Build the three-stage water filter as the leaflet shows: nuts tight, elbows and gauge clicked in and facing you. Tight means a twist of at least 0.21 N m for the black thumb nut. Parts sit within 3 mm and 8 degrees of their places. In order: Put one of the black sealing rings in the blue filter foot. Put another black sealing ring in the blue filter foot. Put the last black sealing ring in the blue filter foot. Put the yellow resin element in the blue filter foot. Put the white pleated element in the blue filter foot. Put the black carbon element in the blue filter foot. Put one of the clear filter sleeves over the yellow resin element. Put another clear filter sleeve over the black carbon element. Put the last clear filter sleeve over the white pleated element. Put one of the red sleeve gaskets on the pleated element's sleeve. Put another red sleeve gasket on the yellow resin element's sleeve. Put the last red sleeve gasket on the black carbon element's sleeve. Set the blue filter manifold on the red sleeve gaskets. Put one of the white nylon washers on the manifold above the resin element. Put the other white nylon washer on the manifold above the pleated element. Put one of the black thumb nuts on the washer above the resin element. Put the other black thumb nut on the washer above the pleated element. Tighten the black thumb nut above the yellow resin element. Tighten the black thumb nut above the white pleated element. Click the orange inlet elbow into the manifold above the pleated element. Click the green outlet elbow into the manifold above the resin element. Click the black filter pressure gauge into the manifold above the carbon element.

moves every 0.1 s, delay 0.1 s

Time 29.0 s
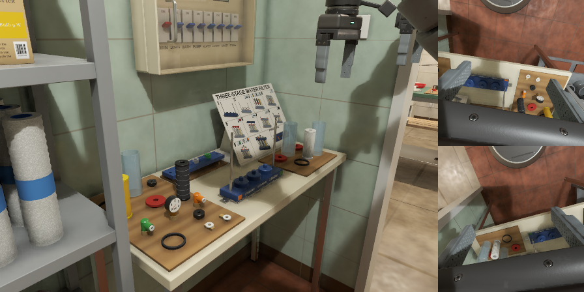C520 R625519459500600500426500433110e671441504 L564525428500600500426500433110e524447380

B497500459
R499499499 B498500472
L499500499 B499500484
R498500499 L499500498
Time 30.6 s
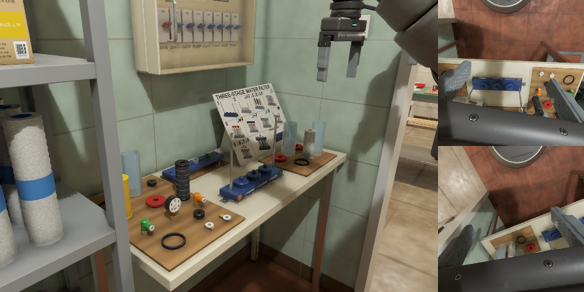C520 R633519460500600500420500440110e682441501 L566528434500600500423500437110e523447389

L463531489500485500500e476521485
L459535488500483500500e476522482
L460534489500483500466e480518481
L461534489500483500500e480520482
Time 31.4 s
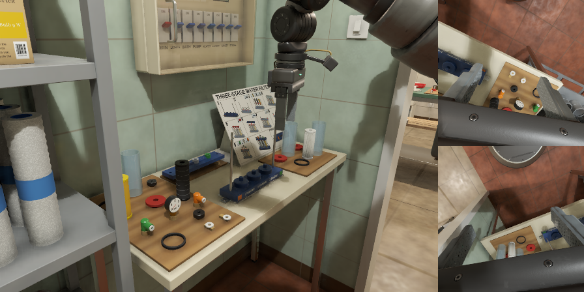C520 R632519460500600500420500440110e682441501 L534556426500600500459500409076e505467375

L460534489501483501500
L460534489500483501500
L461534489500484501500e489525483
L460535489500484500500e491524484
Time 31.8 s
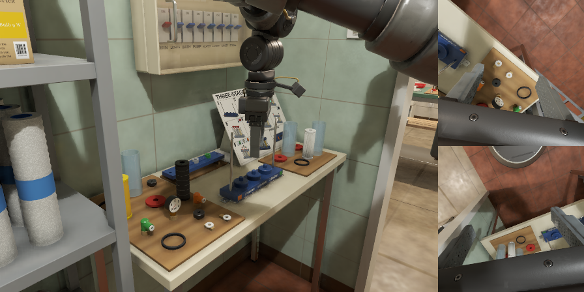C520 R632519460500600500420500440110e682441501 L518570421500600500482500402076e499479368

L459534489500483500500
L459534489500483501500
L460534489501483501500
L461534489501484501500
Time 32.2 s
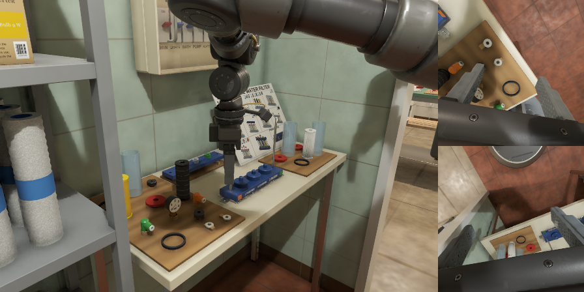C520 R632519460500600500420500440110e682441501 L501584417500600500506500400076e496489362

L460535490500483501500
L460534490500483501500e496527496
L460534490500483500500e496527495
L462533490501484500500
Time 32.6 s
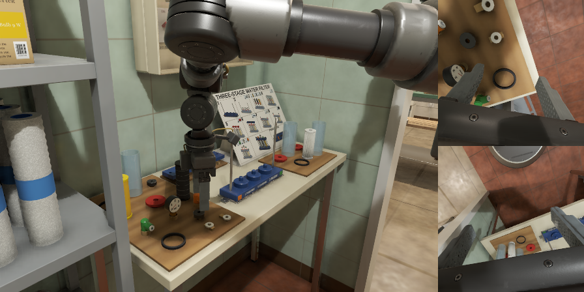C520 R632519460500600500420500440110e682440501 L485598412500600499529499404076e494499360

L465530491501486501500
L473523493501489501500
L483513497500493501500
L492506500
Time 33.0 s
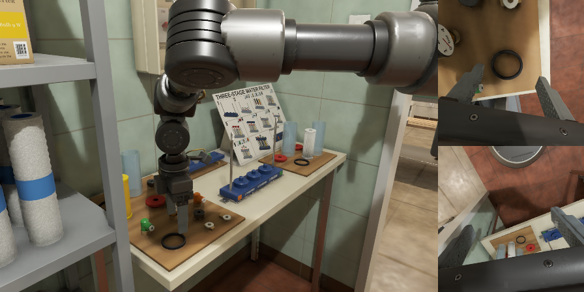C520 R632519460500600500420500440110e682440502 L473608409500600500544500410076e493506361

hold
hold
hold
hold
L500515501
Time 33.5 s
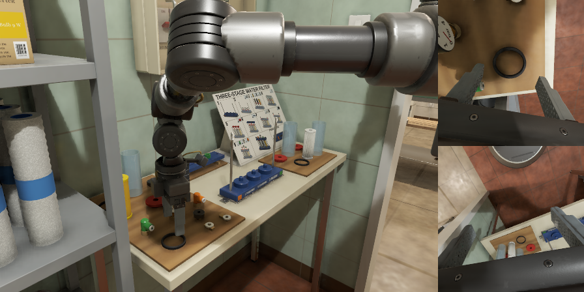C520 R632519460500600500420500440110e682440502 L473609409500600500545500411076e493506362

L499529501
L499533501
L499525501501500500500
L500514500
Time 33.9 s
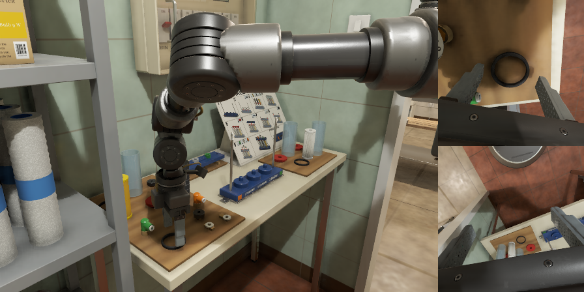C520 R632519460500600500420500440110e682440502 L472619410500600499545499411076e494513366

hold
L500500501
L500500501500500500476
hold
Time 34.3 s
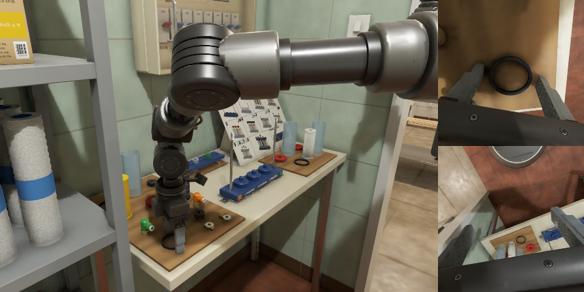C520 R632519460500600500420500440110e682440502 L472621410500600500545500411076e494514366

hold
hold
hold
hold
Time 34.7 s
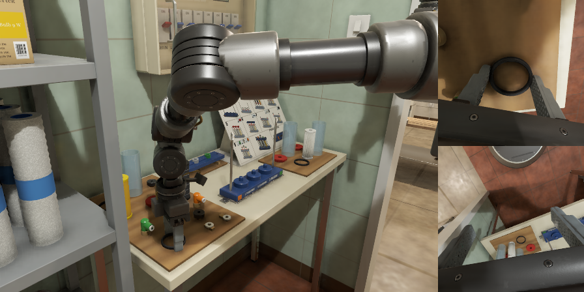C520 R632519460500600500420500440110e682440502 L472621410500600500545500411059e494514366

hold
L500500500500500500504
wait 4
L501489500
L503480501
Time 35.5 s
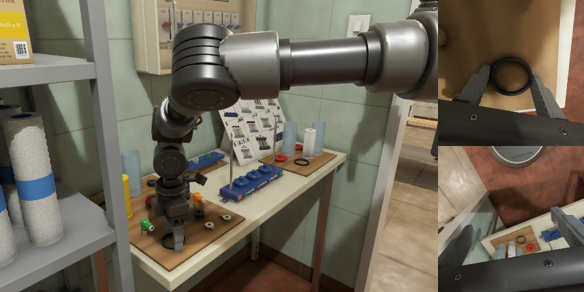C520 R632519460500600500420500440110e682440502 L472620410500600500545500411059e494513365

L513478507
L525484513500501500500
L536489522500502500500
L543493527500503500500
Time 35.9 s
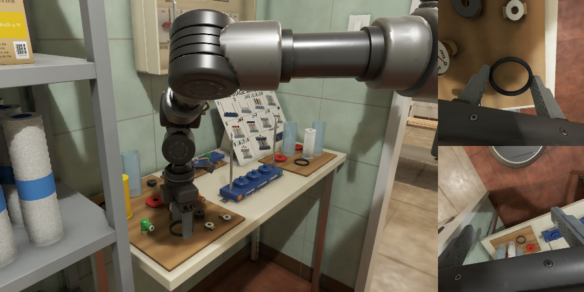C520 R632519460500600500420500440110e682440502 L481613414500600501544501410059e494509365

L546495530499503500500e502496525
L545496531500503499500e504496529
L544497532500503499500
L543498533
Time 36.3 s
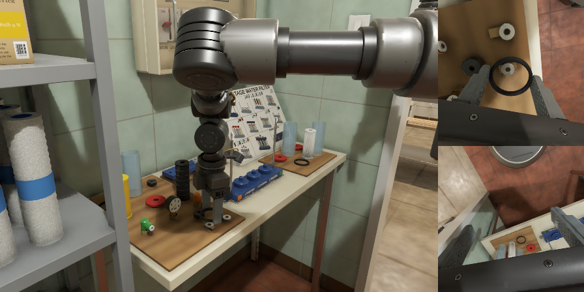C520 R632519460500600500420500440110e682440501 L499611427500600500540500408059e495508376

L542499534500502500500
L541498537500503500500
L537497539500503500500
L534496542500503500500
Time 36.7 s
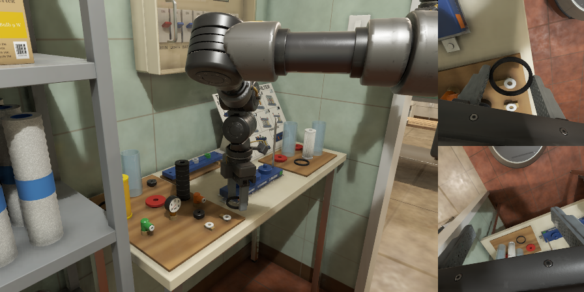C520 R632519460500600500420500440110e682440501 L516611441500600500537500407059e500509392

L531495545
L526494547500502500500
L521493550501503500500
L514492551501503500500e529495543
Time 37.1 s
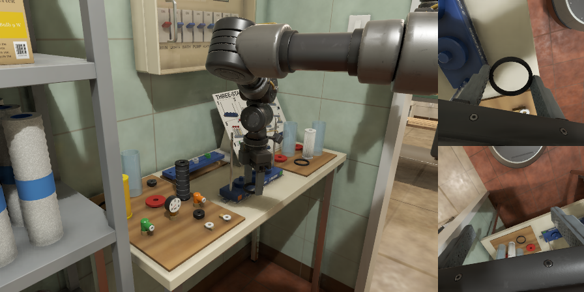C520 R632519460500600500420500440110e682440501 L527609460500600500533500406059e509509410

Re500500500 L505493551501502500500
L495494547501502500500
L481501529500502500500
L471503514501502500500
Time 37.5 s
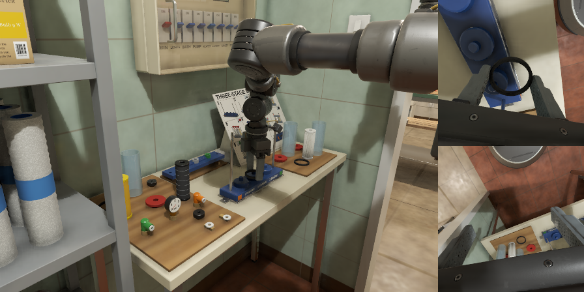C520 R632519460500600500420500440110e682440501 L526606478500600500530500405059e520509424

L474513499
L482515495500501501500
L491511495500501501500
hold
